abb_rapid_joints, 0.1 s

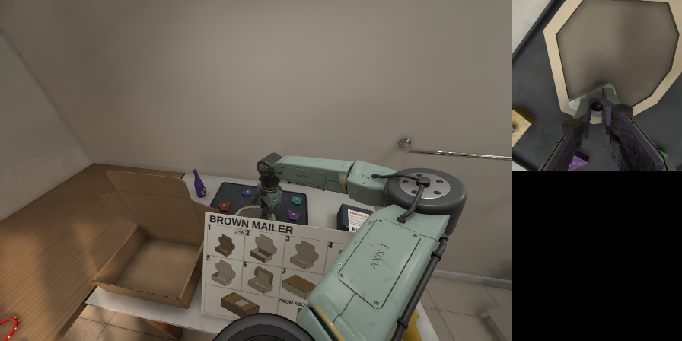R joints 51 108 -104 109 -77 72 -73, 699 8 786, 0 -1 -100, 80 61 -1, 12. Torso joints 617. Base. Camera 242 9 1360, 79 9 -61, 11 -99 0
MoveAbsJ [51.3,107.8,-103.8,109.5,-77.3,72.0,-73.4], vmax, fine, tool0;
g_MoveTo 12.1;
Set_torso [617.2];
Set_base [0.0,0.0,0.0];

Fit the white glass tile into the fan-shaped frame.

MoveAbsJ [51.3,107.8,-103.7,109.5,-77.2,72.1,-73.4], vmax, fine, tool0;
g_MoveTo 8.7;
Set_base [-0.2,0.0,0.0];
